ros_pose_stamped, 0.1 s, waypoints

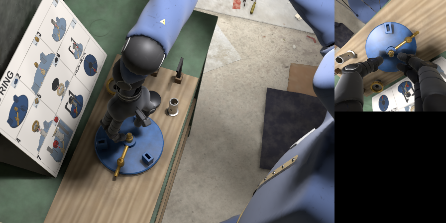R 542 131 101, 0 1 -100, 33 94 1, 35, tips 0 -30 177, 15 28 178, -15 28 178. Camera 103 640 1428, 26 -40 -88, -78 -63 6
pose: {position: {x: 0.5418, y: 0.1313, z: 0.1007}, orientation: {x: 0.168, y: 0.986, z: 0.004, w: 0.001}}
gripper: {position: 0.0354}
thumb: {thumb_x: 0.0000, thumb_y: -0.0297, thumb_z: 0.1765}
index: {index_x: 0.0152, index_y: 0.0279, index_z: 0.1777}
middle: {middle_x: -0.0152, middle_y: 0.0285, middle_z: 0.1779}

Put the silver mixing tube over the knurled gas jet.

pose: {position: {x: 0.5397, y: 0.1219, z: 0.1110}, orientation: {x: 0.164, y: 0.986, z: 0.003, w: 0.000}}
thumb: {thumb_x: 0.0000, thumb_y: -0.0296, thumb_z: 0.1766}
index: {index_x: 0.0152, index_y: 0.0284, index_z: 0.1776}
middle: {middle_x: -0.0152, middle_y: 0.0288, middle_z: 0.1780}
